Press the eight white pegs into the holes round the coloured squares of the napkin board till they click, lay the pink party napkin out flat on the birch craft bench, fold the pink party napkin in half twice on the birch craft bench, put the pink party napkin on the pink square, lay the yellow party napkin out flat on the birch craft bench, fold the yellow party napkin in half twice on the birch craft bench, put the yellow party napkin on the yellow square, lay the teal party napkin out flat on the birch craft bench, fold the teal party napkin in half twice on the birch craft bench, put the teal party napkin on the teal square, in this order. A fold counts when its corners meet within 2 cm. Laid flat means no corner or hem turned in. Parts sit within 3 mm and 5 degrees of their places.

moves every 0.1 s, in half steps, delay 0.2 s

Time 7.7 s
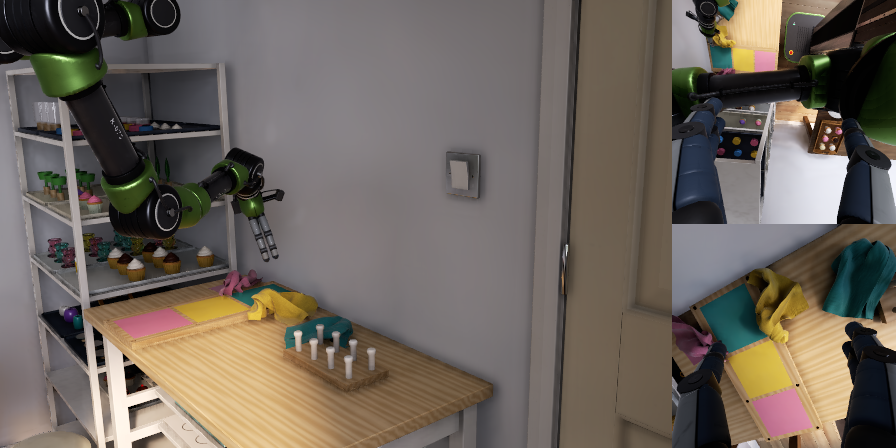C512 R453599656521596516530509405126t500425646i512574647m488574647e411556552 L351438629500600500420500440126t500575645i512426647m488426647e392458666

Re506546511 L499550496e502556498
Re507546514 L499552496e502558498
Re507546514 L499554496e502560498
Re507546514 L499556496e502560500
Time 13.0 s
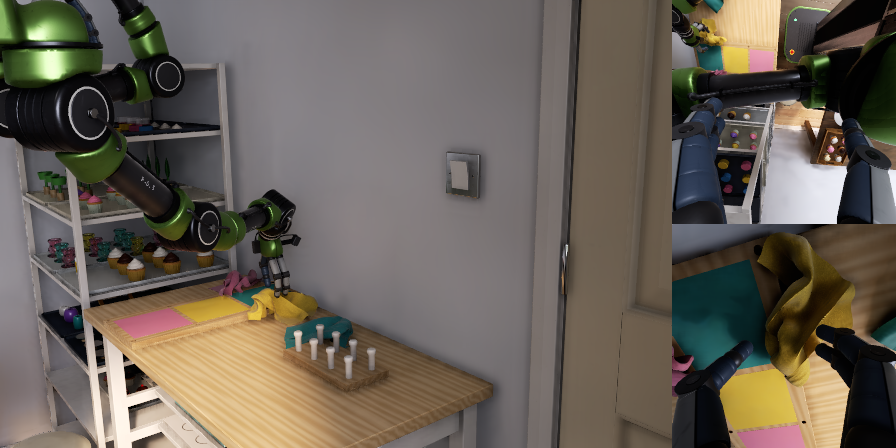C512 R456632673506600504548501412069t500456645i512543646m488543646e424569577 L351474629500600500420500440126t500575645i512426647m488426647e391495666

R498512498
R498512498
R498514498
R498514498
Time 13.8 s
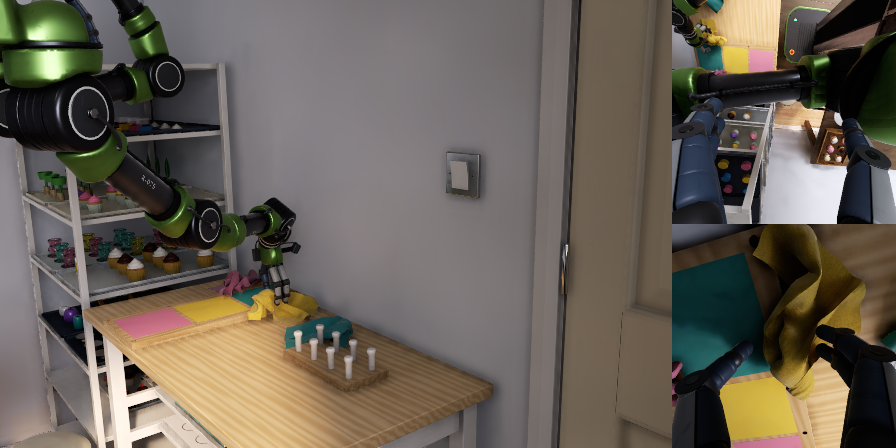C512 R456637673505600504548501412069t500456645i512543646m488543646e425568578 L351474629500600500420500440126t500575645i512426647m488426647e391495666

R498512498
R498510498
R498508498
hold
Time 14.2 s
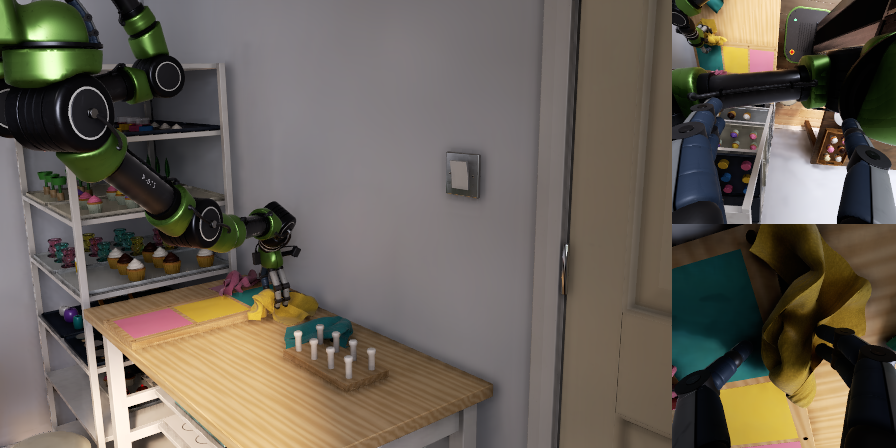C512 R456640673505600504548501412069t500456645i512543646m488543646e425567578 L351474629500600500420500440126t500575645i512426647m488426647e391495666

hold
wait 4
Rt500504500i500496500m500496500
Rt500505500i500495500m500495500
Rt500505500i500495500m500495500
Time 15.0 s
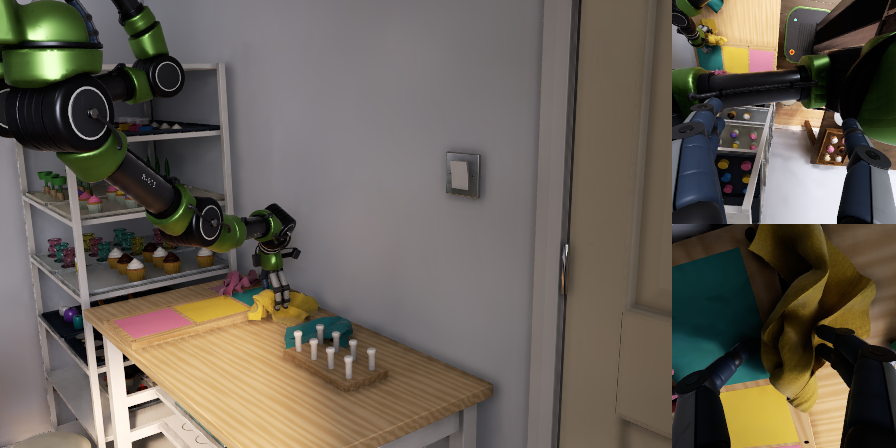C512 R456641673505600504548501413069t500456645i512543646m488543646e425567579 L351474629500600500420500440126t500575645i512426647m488426647e391495666

Rt500505500i500495500m500495500
Rt500505500i500495500m500495500
Rt500505500i500495500m500495500
Rt500505500i500495500m500495500
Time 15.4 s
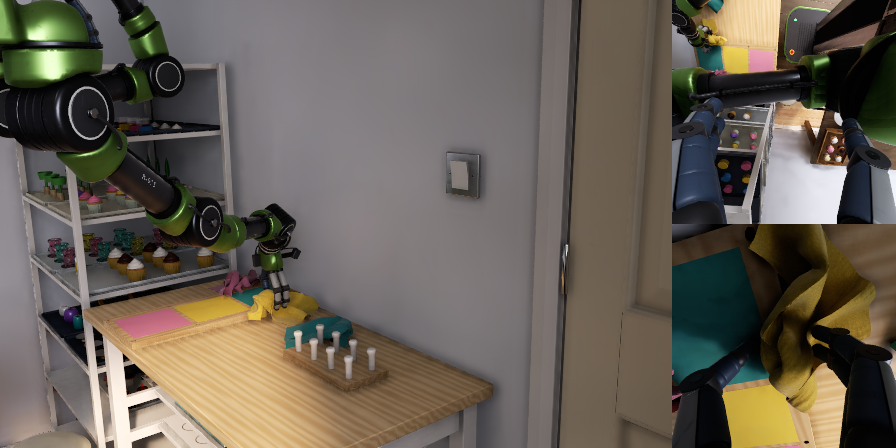C512 R456641673505600504548501412058t500462645i512537647m488537647e425567579 L351474629500600500420500440126t500575645i512426647m488426647e391495666

Rt500505500i500495500m500495500
Rt500505500i500495500m500495500
Rt500505500i500495500m500495500
Rt500505500i500495500m500495500
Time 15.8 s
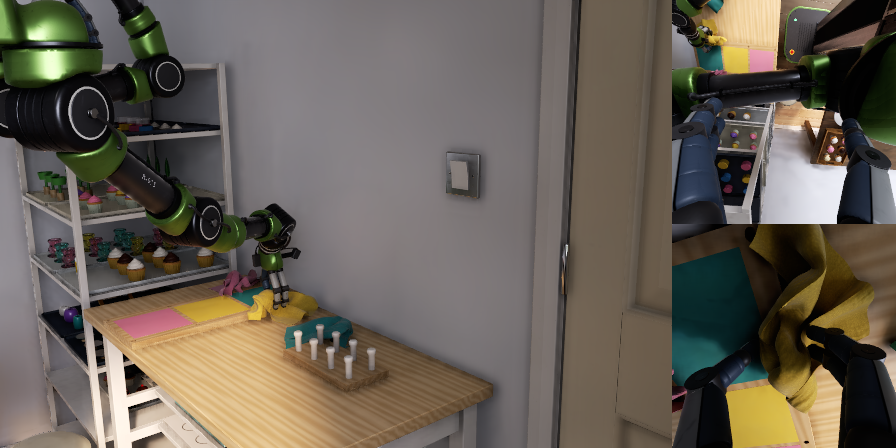C512 R456641673505600504548501412047t500468645i512532647m488532647e425567579 L351474629500600500420500440126t500575645i512426647m488426647e391495666

Rt500505500i500495500m500495500
Rt500505500i500495500m500495500
Rt500505500i500495500m500495500
Rt500505500i500495500m500495500
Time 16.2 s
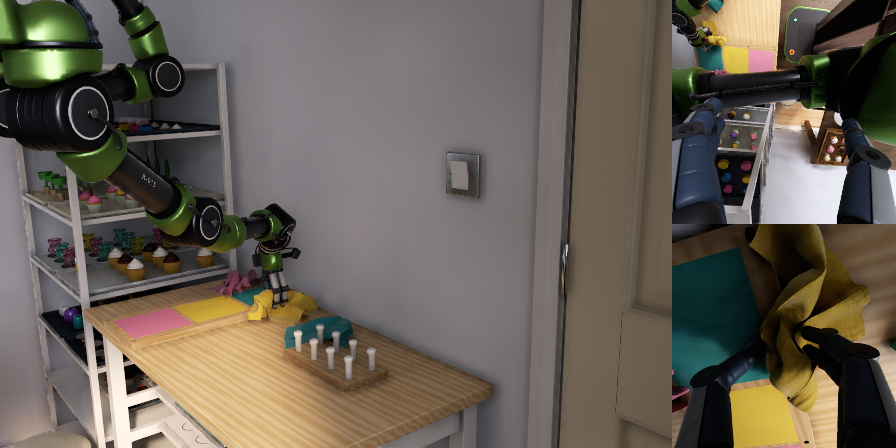C512 R456641673505600504548501412035t500474645i512526647m488526647e425567579 L351474629500600500420500440126t500575645i512426647m488426647e391495666

Rt500505500i500495500m500495500
Rt500505500i500495500m500495500
Rt500505500i500495500m500495500
Rt500505500i500495500m500495500
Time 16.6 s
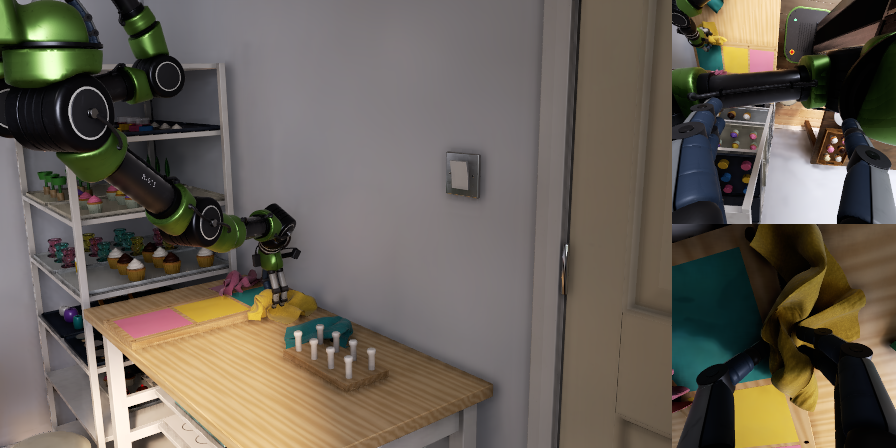C512 R456641673505600504548501412024t500479645i512521647m488521647e425567579 L351474629500600500420500440126t500575645i512426647m488426647e391495666

Rt500505500i500495500m500495500
Rt500505500i500495500m500495500
Rt500505500i500495500m500495500
Rt500505500i500494500m500494500
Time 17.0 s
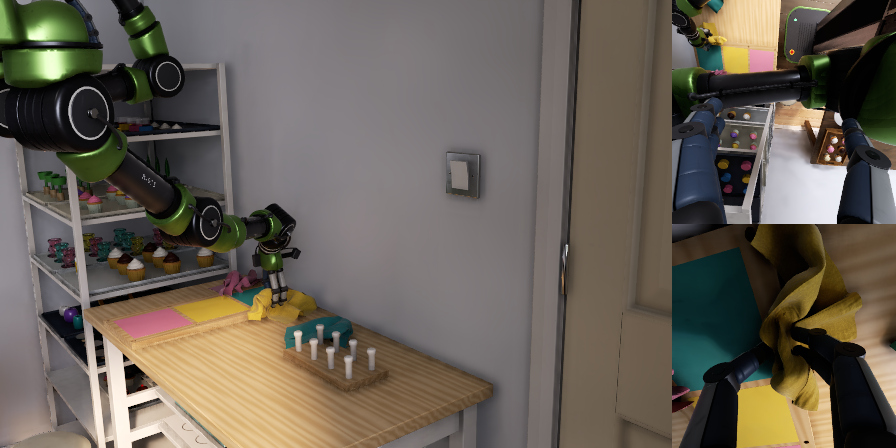C512 R456641673505600504548501412013t500485645i512515647m488515647e425567579 L351474629500600500420500440126t500575645i512426647m488426647e391495666

Rt500505500i500494500m500494500
Rt500505500i500494499m500493499
Rt500506500i500493499m500492499
Rt500506499i500492499m500496498
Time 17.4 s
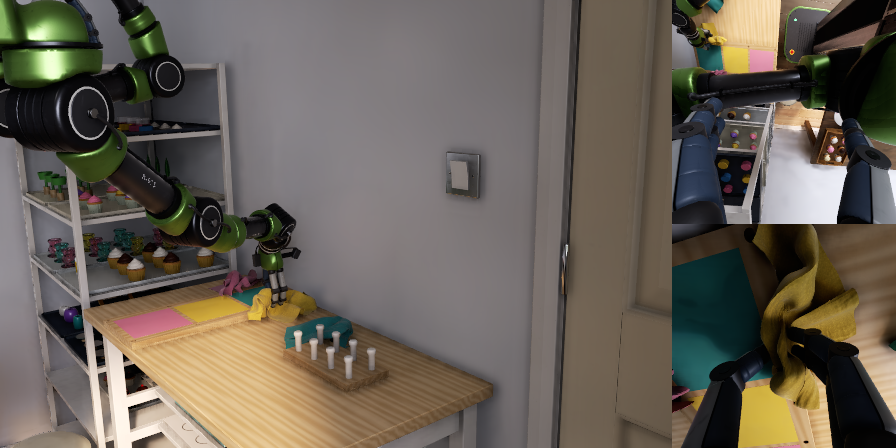C512 R456641673506600504548501412005t500490646i512511648m488513648e425567579 L351474628500600500420500440126t500575645i512426647m488426647e391495666

Rt500503499
Rt500510495i500490496m500489496
R496500497502500500500t500523487i500481490m500479491
Rt500533478i500472484m500471485
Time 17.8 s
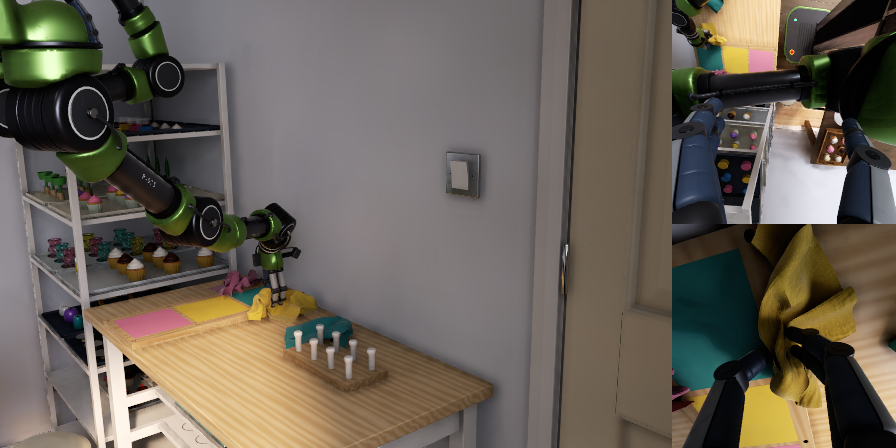C512 R456641673506600504548501412003t500491647i512510649m488512648e425567579 L351474628500600500420500440126t500575645i512426647m488426647e391495666

Rt500533477i500471483m500470484
hold
R498498498t500530479
hold
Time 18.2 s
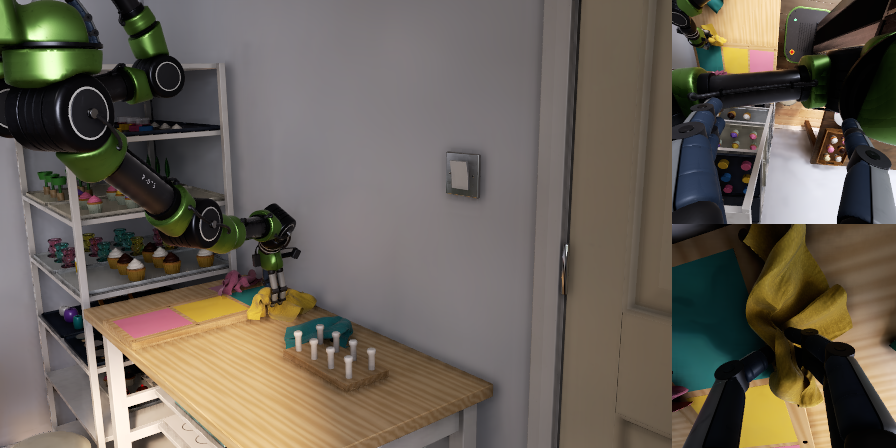C512 R456641673506600504548501412000t500495644i512508647m488509647e425567578 L351474629500600500420500440126t500575645i512426647m488426647e391495666

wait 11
R501484496
R504470493
R509454485
R515446476
R523448464
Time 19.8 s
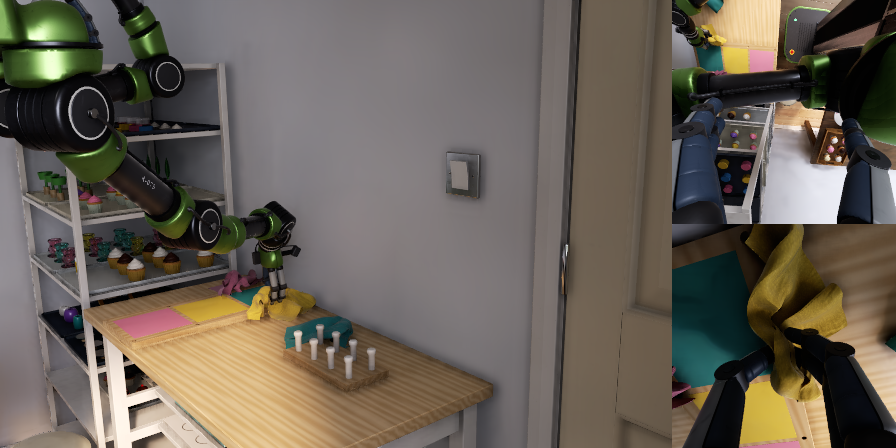C512 R456639673506600504548501413000t500495644i512508647m488508647e425568578 L351474629500600500420500440126t500575645i512426647m488426647e391495666

R531458455
R537468446
R542480443
R544492441
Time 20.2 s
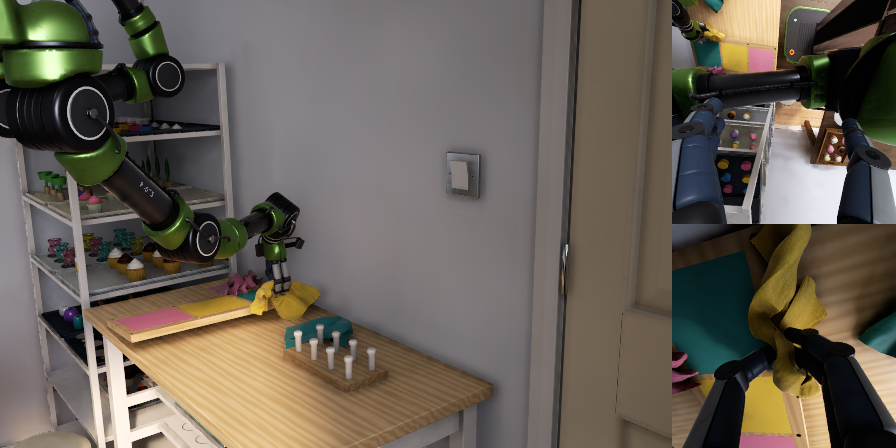C512 R460632667506600505548501412000t500495644i512508647m488508647e425573573 L351474629500600500420500440126t500575645i512426647m488426647e391494666

R544504443
R536520450
R530534461
R522536474500500500500
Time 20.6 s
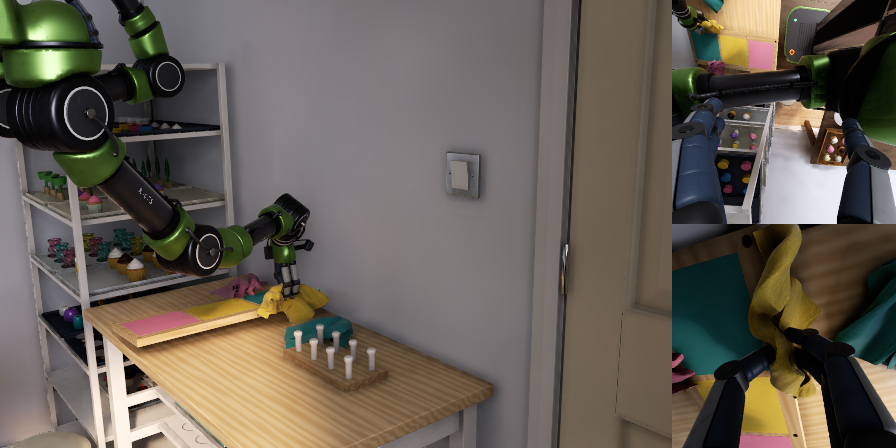C512 R466633658506600505548501412000t500495644i512508647m488508647e426578567 L351474629500600500420500440126t500575645i512426647m488426647e391494666

R513532484
R508518491
hold
hold
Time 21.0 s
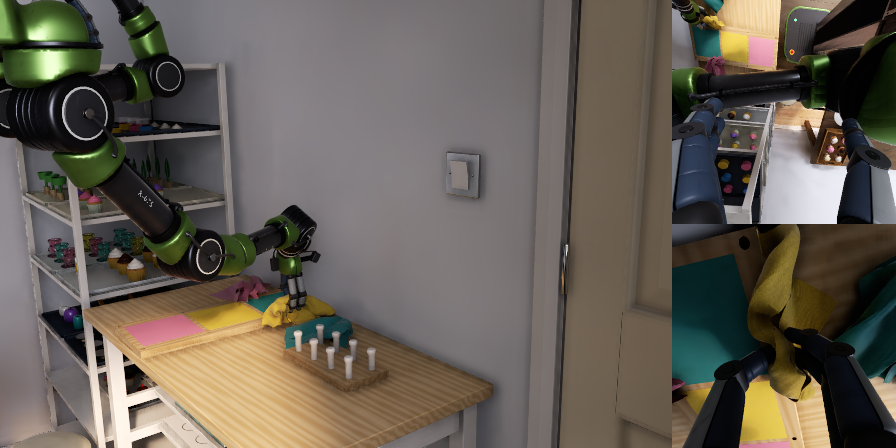C512 R470639654506600504548501412000t500495644i512508647m488508647e427580564 L351474629500600500420500440126t500575645i512426647m488426647e391494666

hold
hold
hold
hold
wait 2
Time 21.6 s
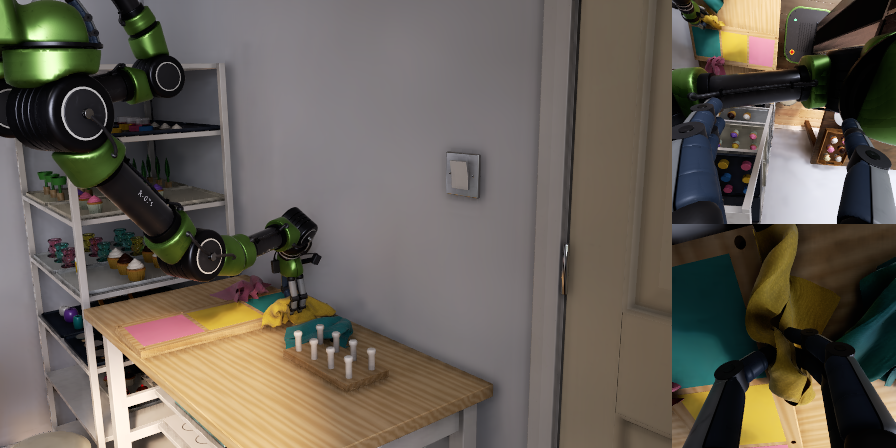C512 R470640654506600504548501412000t500495644i512508647m488507647e428580564 L351474629500600500420500440126t500575645i512426647m488426647e391495666

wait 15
Ri500473485
R498496498
R500490498
R500486498
R500482498
R501480496
R499492496
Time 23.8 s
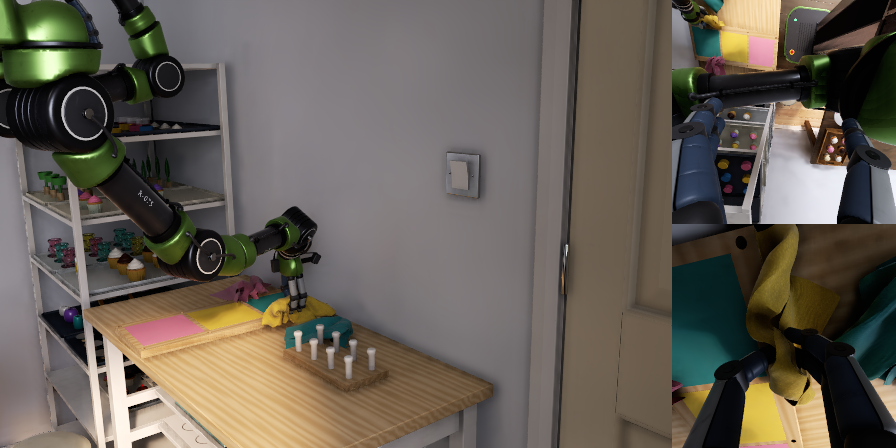C512 R470639654506600504548501412000t500495644i512508647m488507647e428580564 L351474629500600500420500440126t500575645i512426647m488426647e391495666

R501496496
hold
hold
hold
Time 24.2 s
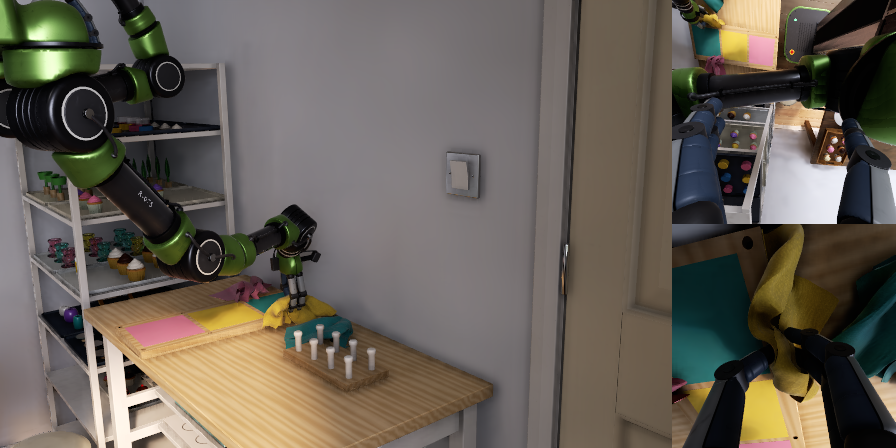C512 R470638654506600504548501412000t500495644i512508647m488507647e427580564 L351474629500600500420500440126t500575645i512426647m488426647e391495666

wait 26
R500496498
L501500494498498500500
R500496498500500500500 L508502491494496499500
L519506487490494500500
L530510482482490498500
L545516476476484497500
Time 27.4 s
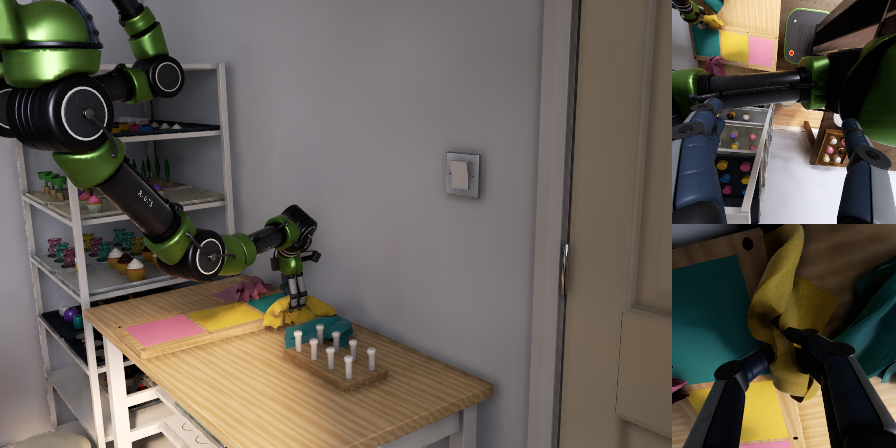C512 R470638654506600504548501412000t500495644i512508647m488507647e427580564 L351474628500600498421499439126t500575645i512426647m488426647e391495667

L558520475470480498500
L571522473464474497500
L585524472460468496500
L601528473456462495500
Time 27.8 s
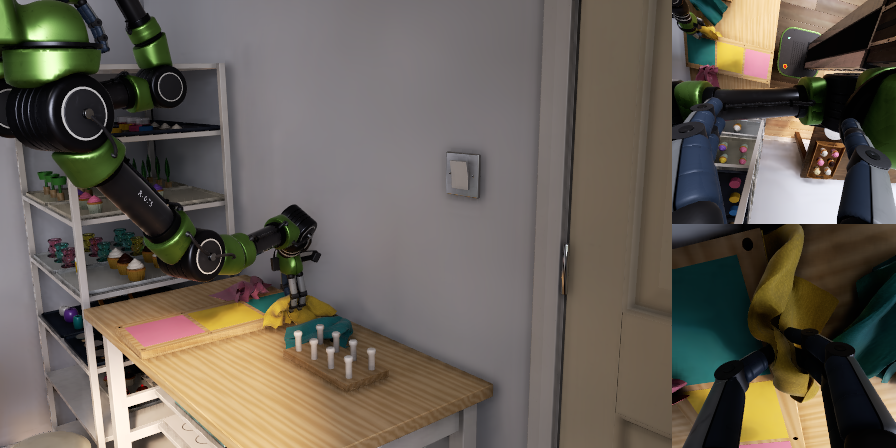C512 R470638654506600504548501412000t500495644i512508647m488507647e427580564 L358477625502599486426492434126t500575645i512426647m488426647e392502667

L614532480454456495500
L629538487452452495500
L641546499452444495500
L653558512456438495500
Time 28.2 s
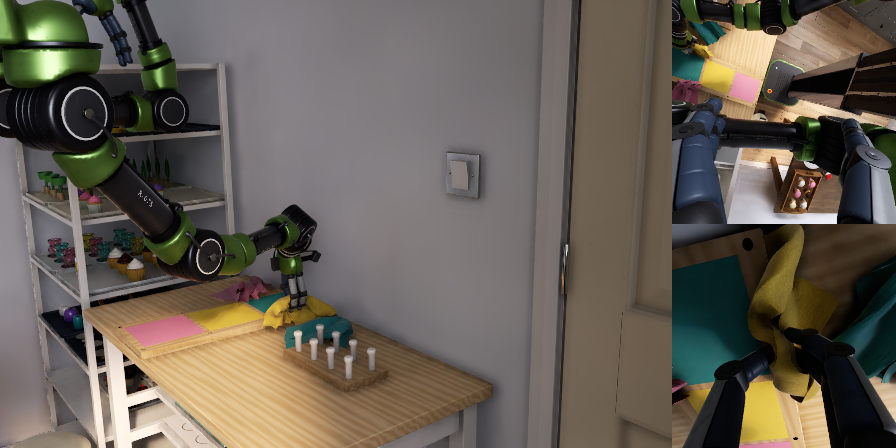C512 R470638654506600504548501412000t500495644i512508647m488507647e427580564 L374481621508593464440475424126t500575645i512426647m488426647e392518667

L658572527460432498500
L661590542463428501500
L658610558469424504500
L651630573476422509500
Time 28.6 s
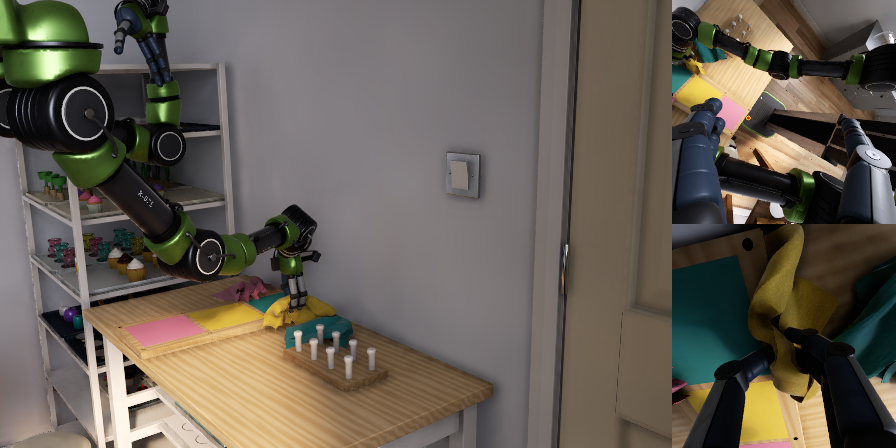C512 R470638654506600504548501412000t500495644i512508647m488507647e427580564 L399490622525580446466455417126t500575645i512426647m488426647e389539664

L636648584480420517500
L621658591486418522500
L601664596489418526500
L583668598494420531500
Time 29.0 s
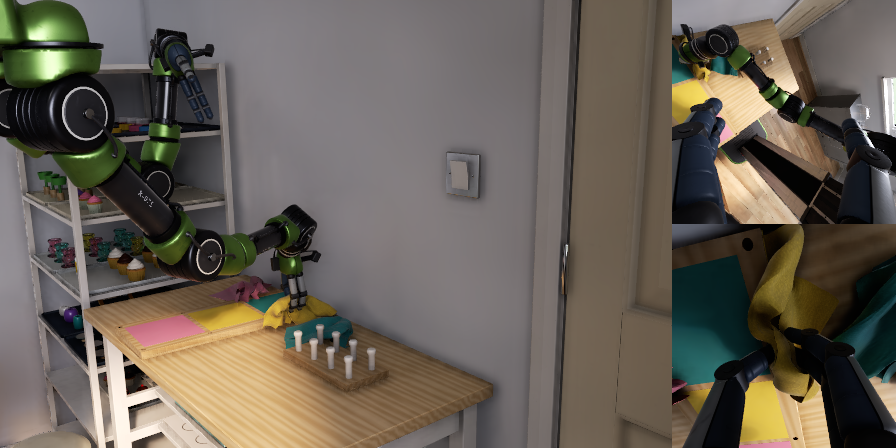C512 R470638654506600504548501412000t500495644i512508647m488507647e427580564 L426510634544573448505440420126t500575645i512426647m488426647e381561657

L562670598495422534500
L542672596499424536500
L523672592503428537500
L503668588509434538500
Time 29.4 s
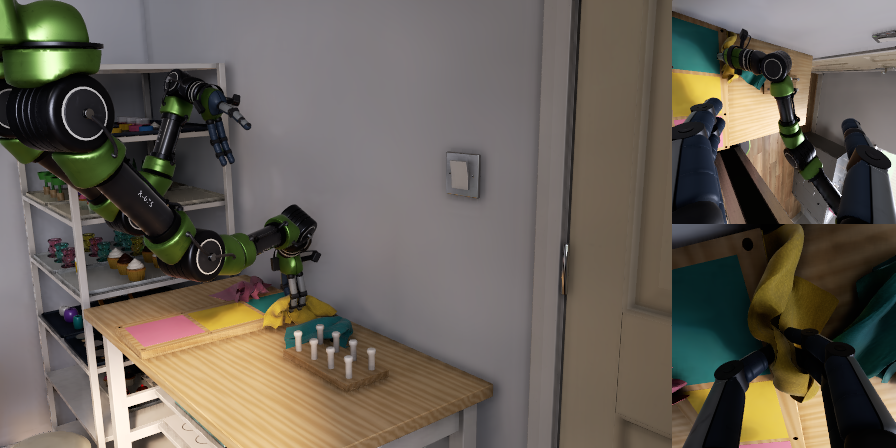C512 R470638654506600504548501412000t500495644i512508647m488507647e427580564 L441538651551579465549440437126t500575645i512426647m488426647e372577647

L486662581511440537500
L471652572513446537500
L461640564513452535500
L455626554514458533500
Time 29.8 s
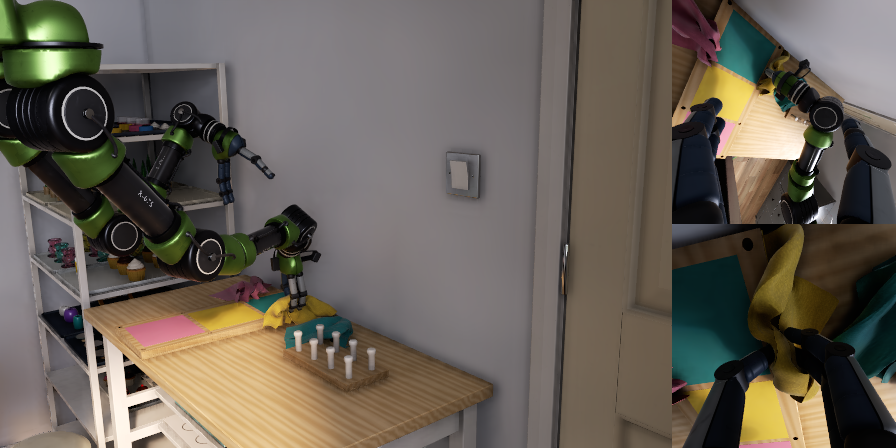C512 R470638654506600504548501412000t500495644i512508647m488507647e427580564 L443567667542590485581456461126t500575645i512426647m488426647e364587639

L450610545514464531500
L452594535513470527500
L456574528512476523500
L461558521511482518500
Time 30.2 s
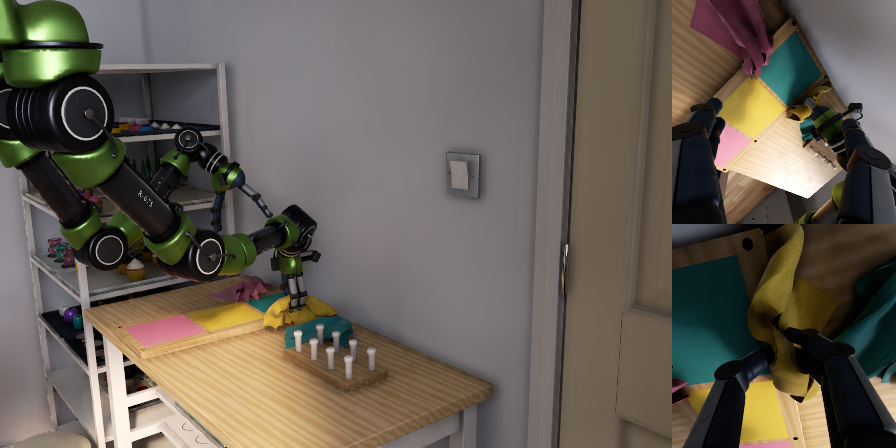C512 R470638654506600504548501412000t500495644i512508647m488507647e427580564 L436589677525597499595475482126t500575645i512426647m488426647e357593631

L471540515507488514500
L482524507506492509500
L491510502
hold
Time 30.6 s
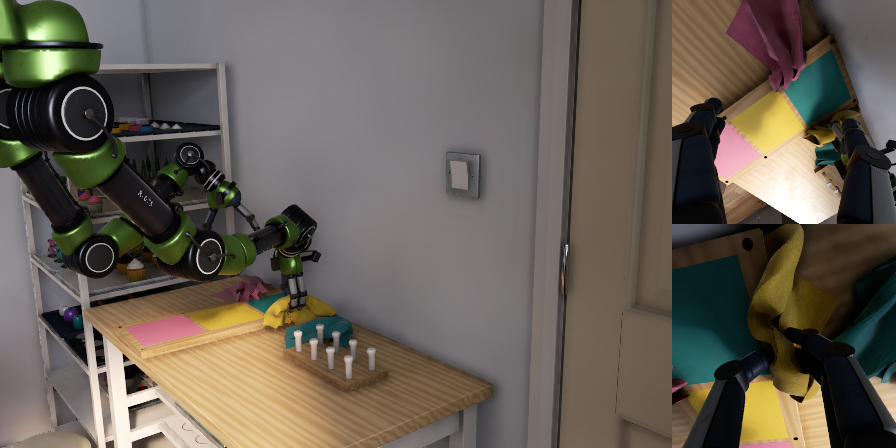C512 R470638654506600504548501412000t500495644i512508647m488507647e427580564 L429601682514599507599487492126t500575645i512426647m488426647e354595627

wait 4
L499496496
L497496493
hold
L499498496
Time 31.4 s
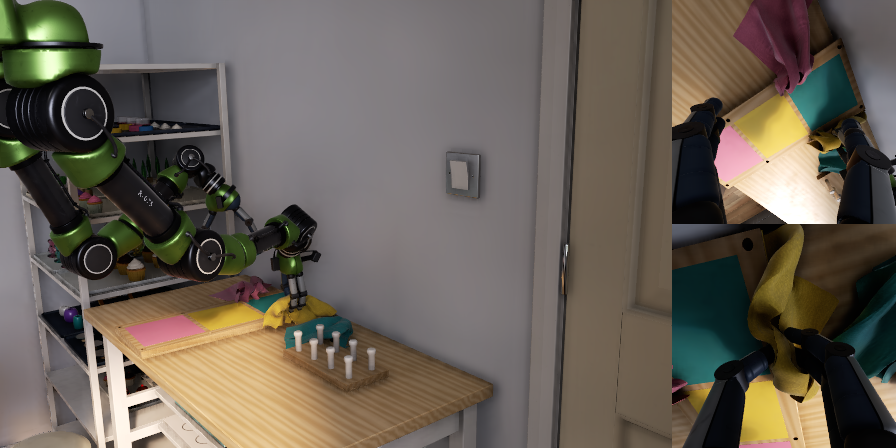C512 R470638654506600504548501412000t500495644i512508647m488507647e427580564 L428602682511599509599489494126t500575645i512426647m488426647e353596627

hold
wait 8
L499500496t500499500i500501500m500501500
R501496496 L500510490498502502500t500491500i500509500m500509500
L502524480497502504500t500488500i500512500m500512500
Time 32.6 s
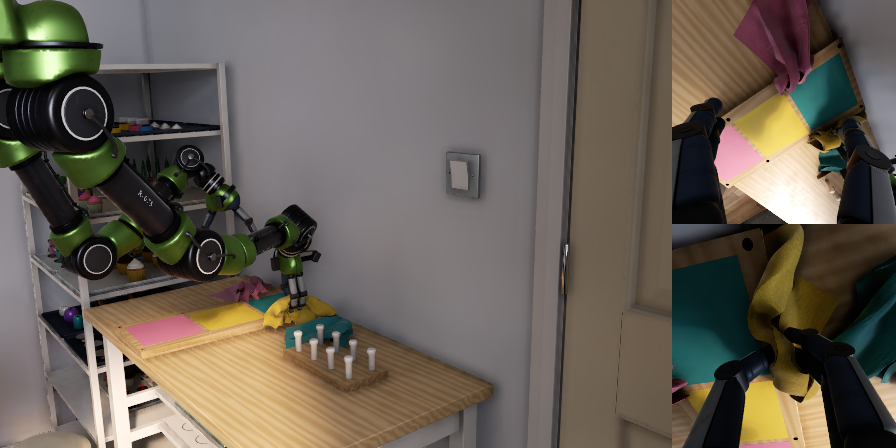C512 R470638654506600504548501412000t500495644i512508647m488507647e427580564 L428602682511599509599489494126t500575645i512426647m488426647e353596627

R503496496 L506542469497504505500t500489500i500511500m500511500
R502496498 L508554461496506507500t500489500i500511500m500511500
R502498498 L507560456494506509500t500489500i500511500m500511500
L505562454494506509500t500489500i500511500m500511500
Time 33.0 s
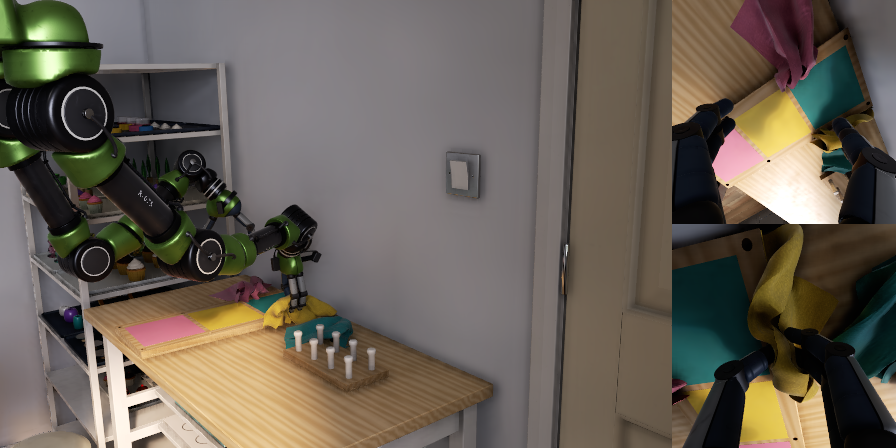C512 R470638654506600504548501412000t500495644i512508647m488507647e427580564 L428607679509599507599491492107t500563646i512438647m488438647e352596625

L505562456494506509500t500489500i500511500m500511500
R500498498 L507564456495506507500t500489500i500511500m500511500
R500500498 L506564460495506507500t500489500i500511500m500511500
R500500498500500502500 L507566463495506507500t500489500i500511500m500511500
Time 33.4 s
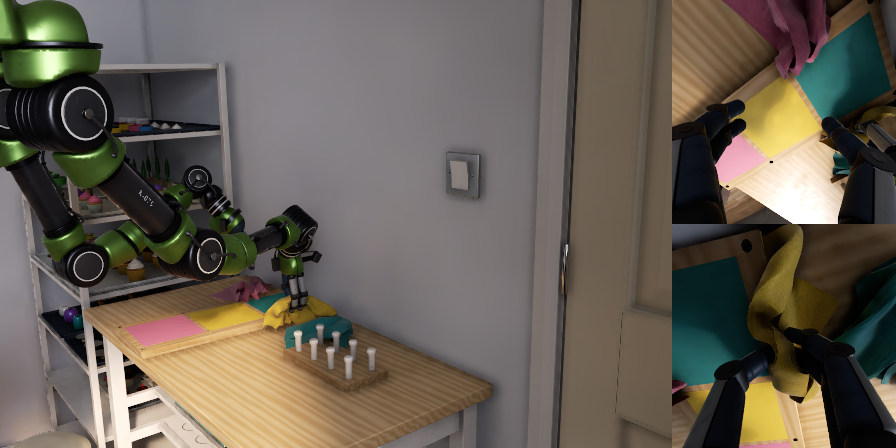C512 R470639654506600504548501412000t500495644i512508647m488507647e428579564 L429618672504600503599497489081t500550646i512451647m488451647e351598621

R500502498 L504570470t500489500i500512500m500512500
R500504498 L504572478t500488500i500512500m500512500
R500506498 L501564486t500488500i500512500m500512500
L500550492t500487500i500513500m500513500
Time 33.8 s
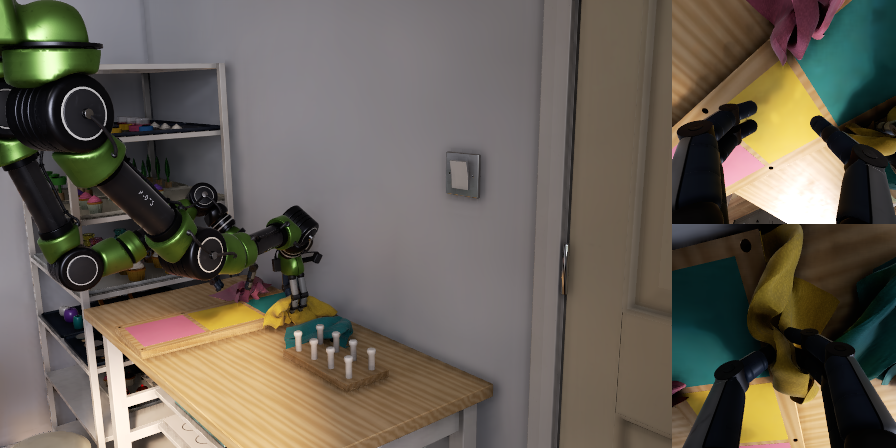C512 R471639654505600504548501412000t500495644i512508647m488507647e428579564 L431629666500600500599500486055t500537646i512464647m488464647e349599617

L499530496t500495499i500504499m500504499
L498514498500500500500t500484495i500513497m500513497
Lt500496499i500503499m500503499
Lt500486495i500511497m500511497
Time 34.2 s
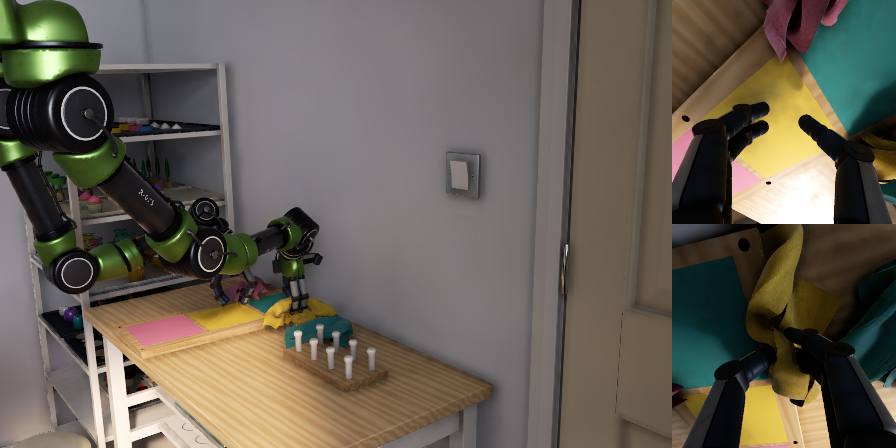C512 R471640654505600504548501412000t500496644i512508647m488507647e428579564 L431638665500600500599500486032t500525646i512476647m488476647e347600615

Lt500504502i500499501m500499501
Lt500495499i500505499m500505499
Lt500507503i500496502m500496502
hold
hold
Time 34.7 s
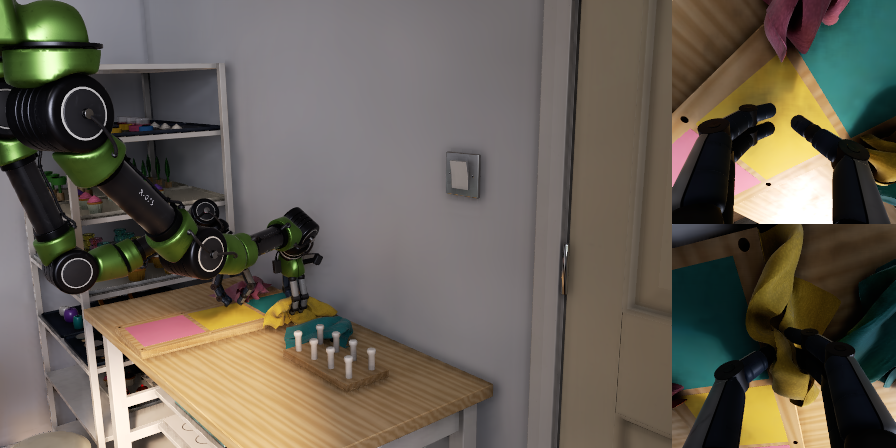C512 R471640654505600504548501412000t500496644i512508647m488507647e428579565 L431638665500600500599500486016t500516644i512483645m488483645e347600615

L500500498
L500506498
L498512498
L498516498
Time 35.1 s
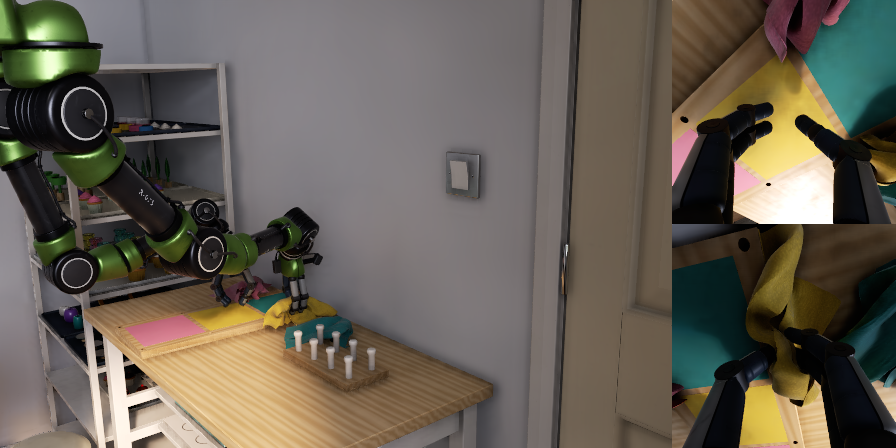C512 R471640654505600504548501412000t500496644i512508647m488507647e428579564 L431638665500600500599500486024t500521645i512480646m488480646e347600615

L498516498
L498516500
L498512500
hold
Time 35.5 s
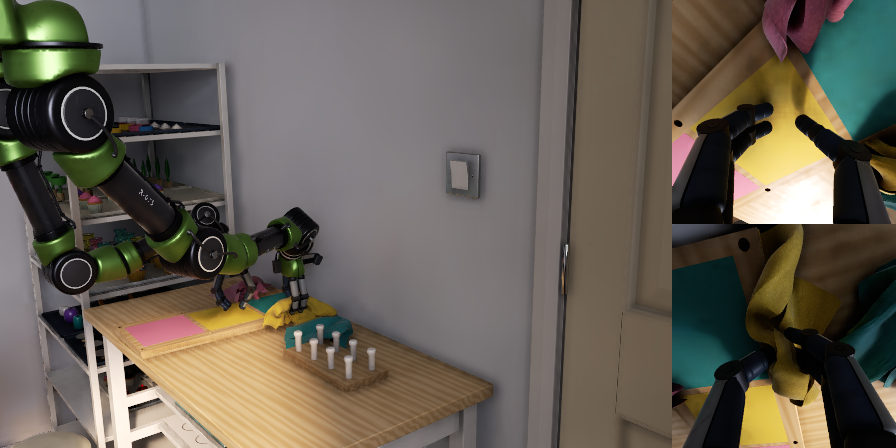C512 R471640654505600504548501412000t500496644i512508647m488507647e428579564 L431641665500600500599500486024t500521645i512480646m488480646e346600615

L498504498
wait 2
L498508498
R501500496 L498510498
R503500495 L498514498t500501501
R506500491 L498516498
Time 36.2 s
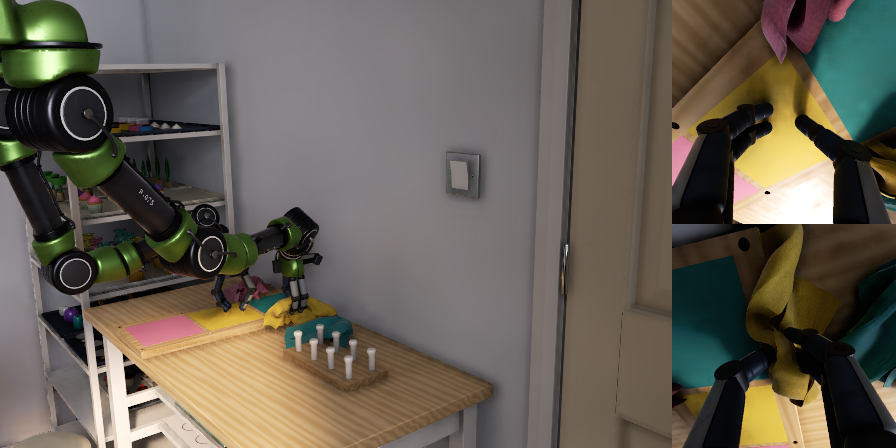C512 R471640654505600504548501412000t500496644i512508647m488507647e428579565 L431641665500600500599500486024t500521645i512480646m488480646e346600615

R508500489 Lt500502501i500499501m500499501
R511500488
R511500488
R513500488
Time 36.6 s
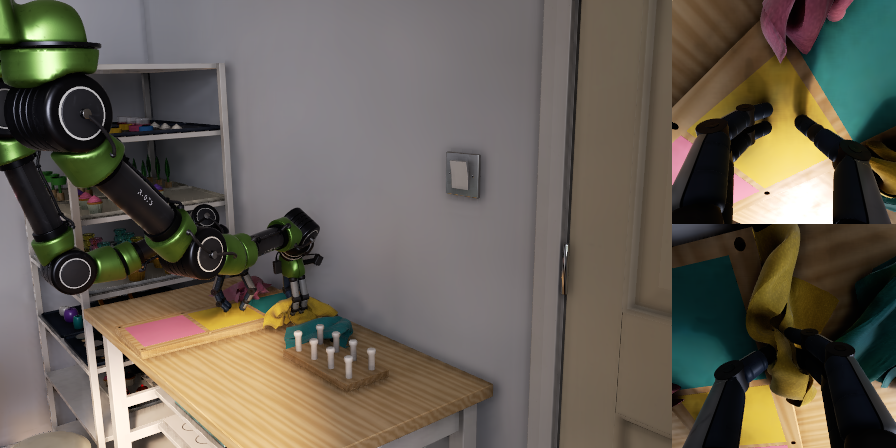C512 R471640653505600504548501412000t500496644i512508647m488507647e429579564 L431641665501600500599499486024t500521645i512479646m488479646e346600615

R513498486 Lt500503501
R515498487
R515496487
R515496487
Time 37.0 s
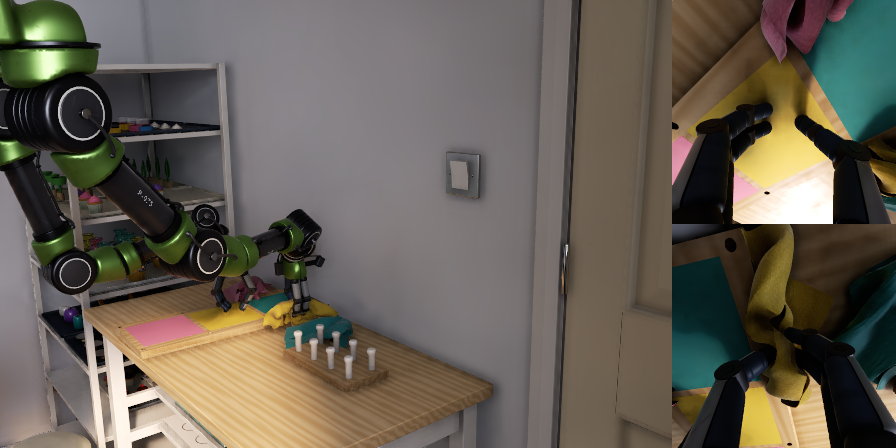C512 R472641651505600504548501412000t500495644i512508647m488506647e429580563 L431641665501600500599499486024t500521645i512480646m488479646e346600615

R515496485
R500494500
R501492504 Lt500503501
hold
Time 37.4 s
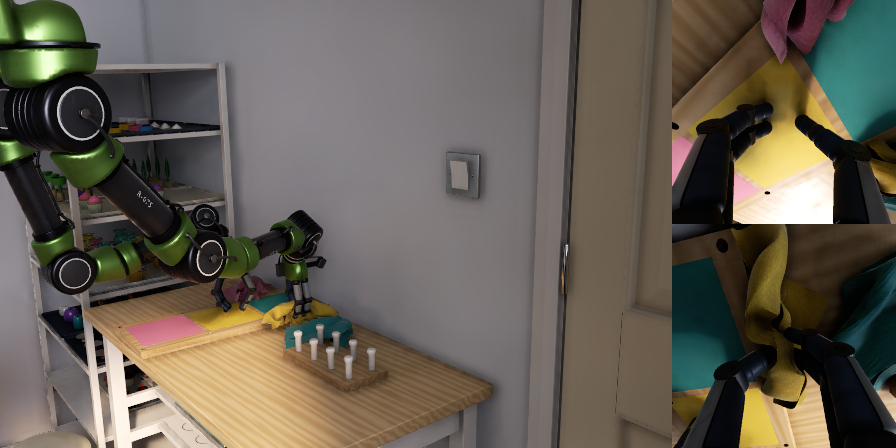C512 R473641650505600504548501412000t500495644i512508647m488505647e429580562 L431641665501600500599499486024t500521645i512480646m488480646e346600615

Lt500504502
hold
hold
Li500499501m500499501
hold
